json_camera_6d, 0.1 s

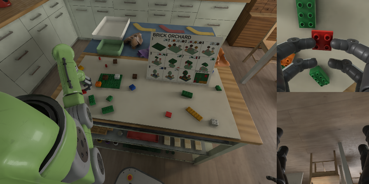R 593 451 523, 20 64 74, 28 -76 59, 126, tips 18 -74 147, 18 74 147, -18 74 147, -18 -74 147. L -333 -14 755, 1 62 79, -93 29 -22, 21, tips 18 18 130, 18 -18 130, -18 -17 130, -18 17 130. Base. Head 24 52. Camera 1514, 0 -61 -79
{"right": {"position": [0.593, 0.451, 0.523], "rotation": [-0.938, -0.091, 0.335, 0.283, -0.759, 0.586], "gripper": 0.126, "thumb": [0.018, -0.074, 0.147], "index": [0.018, 0.074, 0.147], "middle": [-0.018, 0.074, 0.147], "ring": [-0.018, -0.074, 0.147]}, "left": {"position": [-0.333, -0.014, 0.755], "rotation": [0.357, 0.735, -0.576, -0.934, 0.285, -0.216], "gripper": 0.021, "thumb": [0.018, 0.018, 0.130], "index": [0.018, -0.018, 0.130], "middle": [-0.018, -0.017, 0.130], "ring": [-0.018, 0.017, 0.130]}, "base": [0.000, 0.000, 0.000], "head": [0.411, 0.909]}

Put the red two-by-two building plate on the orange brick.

{"right": {"position": [0.594, 0.452, 0.523], "rotation": [-0.938, -0.092, 0.334, 0.283, -0.759, 0.586], "gripper": 0.126, "thumb": [0.018, -0.074, 0.147], "index": [0.018, 0.074, 0.147], "middle": [-0.018, 0.074, 0.147], "ring": [-0.018, -0.074, 0.147]}, "left": {"position": [-0.332, -0.014, 0.754], "rotation": [0.357, 0.736, -0.575, -0.934, 0.285, -0.216], "gripper": 0.019, "thumb": [0.018, 0.018, 0.130], "index": [0.018, -0.018, 0.130], "middle": [-0.018, -0.017, 0.130], "ring": [-0.018, 0.017, 0.130]}, "base": [0.002, 0.005, 0.000], "head": [0.413, 0.909]}
